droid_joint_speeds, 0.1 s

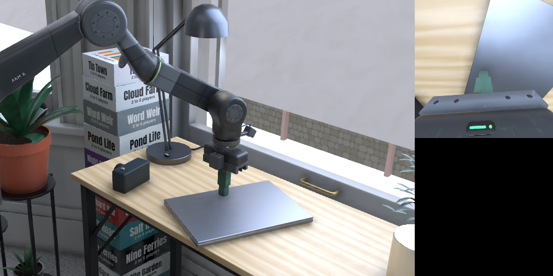R joints 68 73 46 0 61 -24, 260 -664 768, 0 0 -100, -69 -72 0, 0. Torso joints 455. Camera -1026 -560 1439, 93 -4 -38, -3 -100 3

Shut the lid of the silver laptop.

[-0.02, -0.13, 0.11, -0.01, 0.01, -0.03, 1.00, 0.001]
